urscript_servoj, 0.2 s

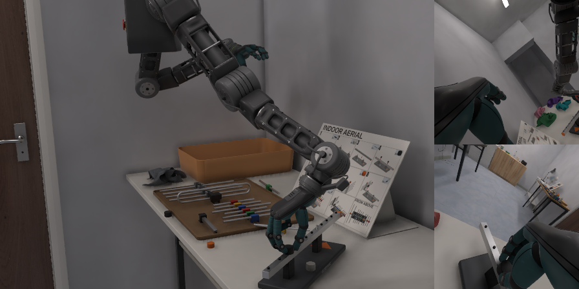R joints 31 17 74 41 -61 -88 124, 254 -670 95, -2 -2 -100, -100 -1 2, 16, tips 11 30 124, 24 60 125, 6 63 126, -10 43 56. L joints -19 26 7 135 96 -63 -58, 359 121 459, 25 -66 -71, -24 67 -70, 96, tips 15 12 123, 21 -106 124, 4 -106 125, -13 -107 122. Torso joints 617. Base. Camera -70 -1809 579, 14 97 -20, 99 -15 -4
servoj([0.5433, 0.3033, 1.2865, 0.7238, -1.0624, -1.5407, 2.1672]) # right
rq_move(212) # right
set_thumb([0.011, 0.030, 0.124]) # right
set_index([0.024, 0.060, 0.125]) # right
set_middle([0.006, 0.063, 0.126]) # right
set_ring([-0.010, 0.043, 0.056]) # right
servoj([-0.3312, 0.4550, 0.1222, 2.3529, 1.6695, -1.0928, -1.0074]) # left
rq_move(0) # left
set_thumb([0.015, 0.012, 0.123]) # left
set_index([0.021, -0.106, 0.124]) # left
set_middle([0.004, -0.106, 0.125]) # left
set_ring([-0.013, -0.107, 0.122]) # left
set_torso([0.617])
set_base([0.000, 0.000, 0.0000])

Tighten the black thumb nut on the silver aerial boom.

servoj([0.5423, 0.3041, 1.2879, 0.7252, -1.0592, -1.5424, 2.1635]) # right
rq_move(251) # right
set_thumb([0.019, 0.044, 0.121]) # right
set_index([0.023, 0.056, 0.124]) # right
set_middle([0.005, 0.054, 0.123]) # right
